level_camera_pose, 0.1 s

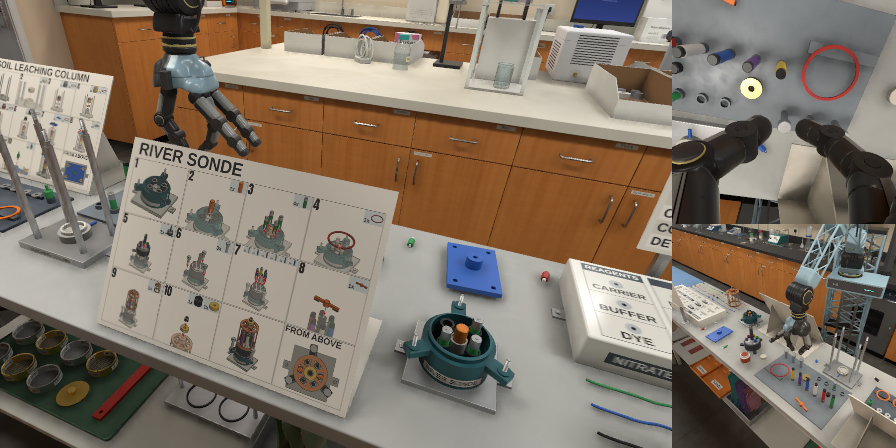R -281 291 782, 0 100 -1, 98 0 -22, 22, tips 0 -24 176, 30 125 157, 0 21 178, -30 125 157. Base. Camera 480, 3 51 86, 100 -6 0
R430573446500600499598500478022t500500500i500500500m500500500r500500500 B500500500

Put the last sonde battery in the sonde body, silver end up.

R416574450500600500596500473022
